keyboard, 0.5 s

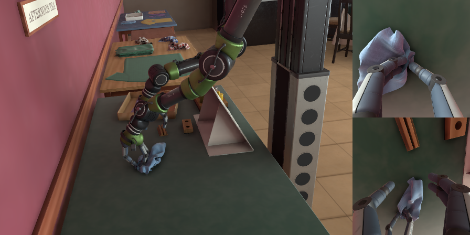R -143 651 1319, 14 99 -1, 99 -14 -7, 70, tips 0 -44 145, 12 43 147, -12 43 147. L -217 726 1135, 1 100 0, -99 1 -10, 9, tips 0 4 146, 12 -17 147, -12 -27 146. Base. Camera 743, -3 42 90, 100 7 0

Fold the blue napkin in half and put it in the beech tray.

L> x9 thumb 0 -12 -7 index 0 10 -4 middle 0 10 -3
